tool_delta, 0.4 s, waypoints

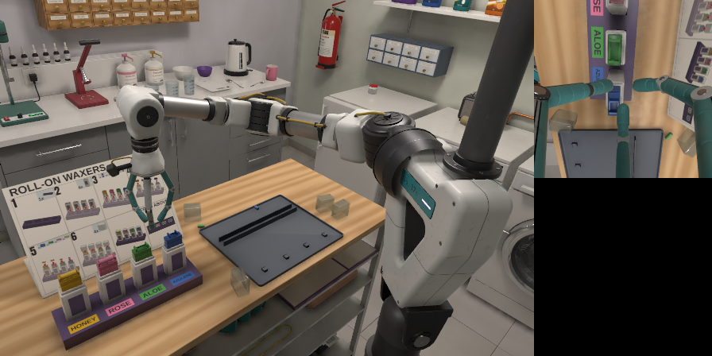R -256 596 801, -1 100 0, -20 0 98, 27, tips 0 -20 199, 17 10 199, -17 10 200. Base. Camera 811, 3 49 87, 100 -6 0

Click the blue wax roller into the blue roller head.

R364599513500499555501t500500500i501500500m500500500 B500500500
